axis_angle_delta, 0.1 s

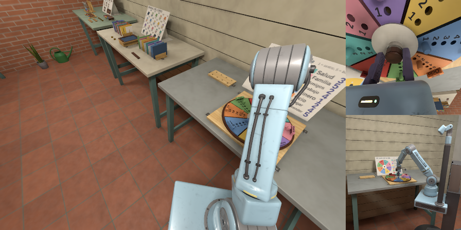R 532 -168 915, 0 0 -100, -55 84 0, 40. Base. Camera 17 197 1450, 64 11 -76, 16 -99 0

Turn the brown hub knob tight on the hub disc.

position: -0.6 -0.6 0.0; rotation: 0.00 0.00 1.00 27.5
base: 0.0 0.0 0.0
